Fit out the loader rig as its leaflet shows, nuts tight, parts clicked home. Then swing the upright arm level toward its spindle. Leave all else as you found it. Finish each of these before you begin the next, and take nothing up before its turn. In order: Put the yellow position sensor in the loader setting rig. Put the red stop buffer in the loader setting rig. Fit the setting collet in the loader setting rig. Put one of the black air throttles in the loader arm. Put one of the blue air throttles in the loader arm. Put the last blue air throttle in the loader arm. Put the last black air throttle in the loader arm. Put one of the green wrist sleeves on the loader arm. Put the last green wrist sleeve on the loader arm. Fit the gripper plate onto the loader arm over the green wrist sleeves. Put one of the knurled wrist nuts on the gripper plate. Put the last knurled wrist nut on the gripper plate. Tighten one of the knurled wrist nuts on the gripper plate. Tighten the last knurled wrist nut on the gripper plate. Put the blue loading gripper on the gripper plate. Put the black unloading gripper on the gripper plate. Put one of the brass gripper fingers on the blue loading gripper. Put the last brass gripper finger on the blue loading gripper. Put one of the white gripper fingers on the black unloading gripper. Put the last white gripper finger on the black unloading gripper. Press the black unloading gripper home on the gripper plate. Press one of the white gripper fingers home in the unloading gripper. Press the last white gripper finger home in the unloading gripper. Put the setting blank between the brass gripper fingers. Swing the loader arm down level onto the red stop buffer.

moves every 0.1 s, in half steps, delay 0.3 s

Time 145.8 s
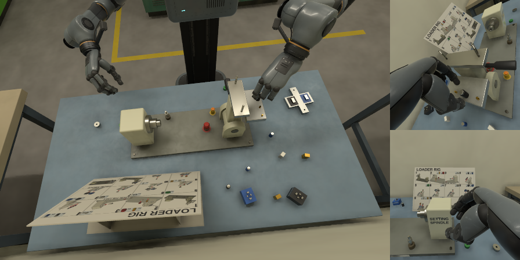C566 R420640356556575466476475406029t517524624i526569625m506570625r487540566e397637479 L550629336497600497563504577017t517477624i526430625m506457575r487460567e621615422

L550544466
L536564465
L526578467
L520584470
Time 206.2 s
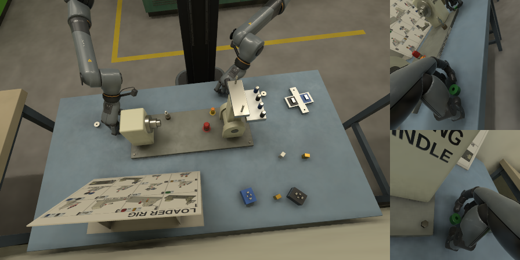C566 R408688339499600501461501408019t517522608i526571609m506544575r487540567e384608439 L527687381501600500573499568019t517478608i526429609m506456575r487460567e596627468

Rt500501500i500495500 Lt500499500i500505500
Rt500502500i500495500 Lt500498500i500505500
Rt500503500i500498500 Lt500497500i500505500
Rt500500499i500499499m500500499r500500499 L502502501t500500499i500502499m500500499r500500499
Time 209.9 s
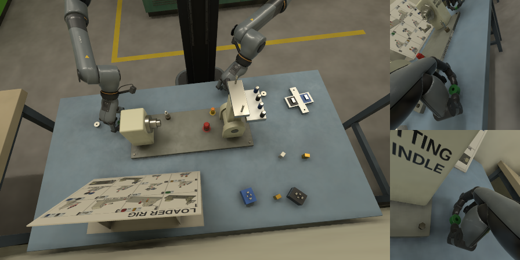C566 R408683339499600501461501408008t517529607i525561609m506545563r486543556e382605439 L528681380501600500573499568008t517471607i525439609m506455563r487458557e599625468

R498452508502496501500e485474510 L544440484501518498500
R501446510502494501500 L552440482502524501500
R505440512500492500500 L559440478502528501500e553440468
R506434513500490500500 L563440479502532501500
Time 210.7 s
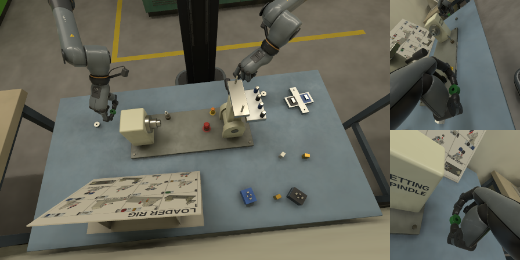C566 R408661343498600501468500405008t517529607i525561609m506545563r486543556e375589443 L547656374502600500590499544008t517471607i525439609m506455563r487458557e618604457

R515428511501486498500e491452511 L519412474
R517432510501486498500 L512408472501498498500e507480467
R527436506500484500500 L507408472500496500500
R537438500500482500500 L504410472500494500500
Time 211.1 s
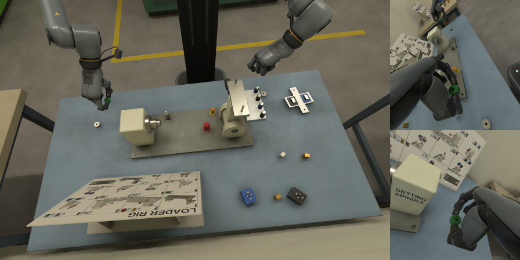C566 R410645346498600501478500402008t517529607i525561609m506545563r486543556e372578446 L555639368501600499595499532008t517471607i525439609m506455563r487458557e622596451

R546440497500482500500 L498418467502492501500
R550446497502484501500 L488436456502488501500
R552448493502482501500 L472456440500482500500
R552450493501482498500 L460474429500478500500
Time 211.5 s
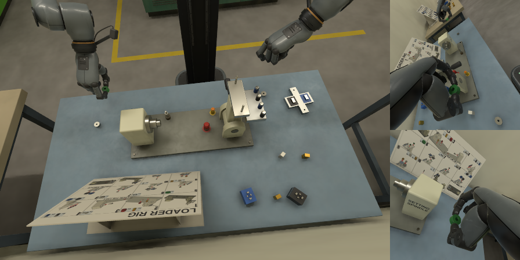C566 R417631347498600500490500400008t517529607i525561609m506545563r486543556e372572445 L557619362501600499594499535008t517471607i525439609m506455563r487458557e622592442

R555454493501482498500 L451484421500476500500
R559460495500482500500 L448490419498474499500
R563468495500482500500e507494456 L447494421497474501500
R569476496499482497500 L447498421497476501500
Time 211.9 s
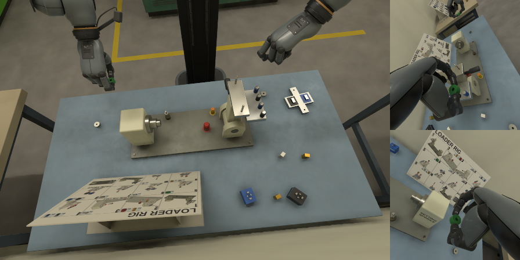C566 R429620346497600501503501400008t517529607i525561609m506545563r486543556e372566438 L550611349501600501588499548008t517471607i525439609m506455563r487458557e617591426

R574482496499484497500 L446508422497482501500
R574488499501484498500 L446520425497490501500
R577488498500482500500 L452524435497494501500
R577488498500482500500 L460528449
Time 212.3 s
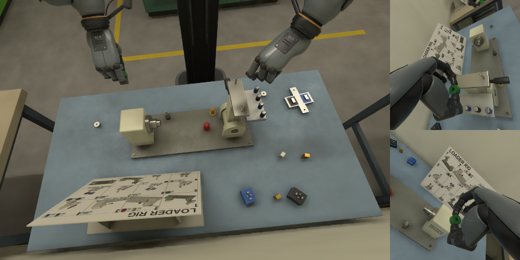C566 R443613345497600500517501401008t517529607i525561609m506545563r486543556e374568428 L539609332502600501578498563008t517471607i525439609m506455563r487458557e607591411

R567488500498484499500e527538446 L476528470
R556490500498486499500 L489524487
R538492501500492500500 L498516496
R522494501500496500500 L500508500
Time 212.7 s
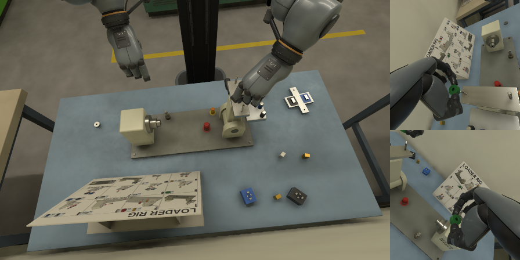C566 R459611344497600500529501404008t517529607i525561609m506545563r486543556e379576415 L529614319501600501576498565008t517471607i525439609m506455563r487458557e598592402

R511498502 L499506502
hold
hold
hold
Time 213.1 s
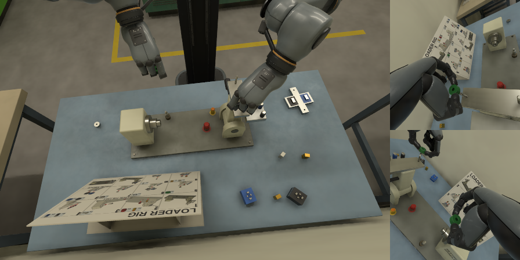C566 R466609344497600500534501406008t517529607i525561609m506545563r486543556e382579410 L529617318501600500575499566008t517471607i525439609m506455563r487458557e598594402

hold
L502500501
L502502501
L502504504
L502506504
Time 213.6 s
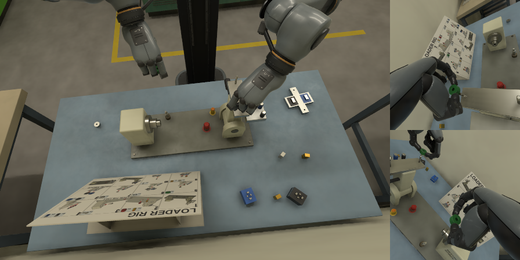C566 R466609344497600500535501406008t517529607i525561609m506545563r486543556e382579410 L529618318501600500576499566008t517471607i525439609m506455563r487458557e598594403

R500500500 L502506501
L502506501
L500506500
L500506500
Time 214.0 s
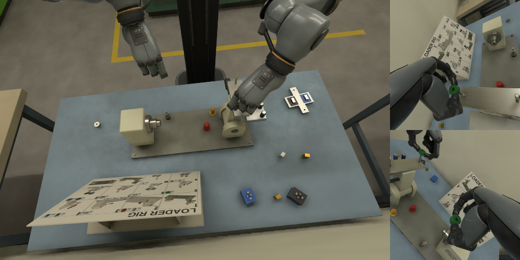C566 R466609344497600500535501406008t517529607i525561609m506545563r486543556e382579410 L529619318501600500576499566008t517471607i525439609m506455563r487458557e598594403

L500506500
L502506501
L502508501
L500512500
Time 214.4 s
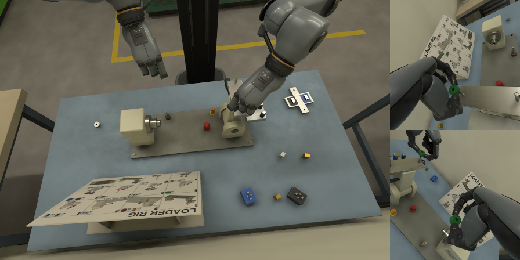C566 R466609344497600500535501406008t517529607i525561609m506545563r486543556e382579410 L529620318501600500576499566008t517471607i525439609m506455563r487458557e598595403

L502514501
L502512501
L502512501
L502512501
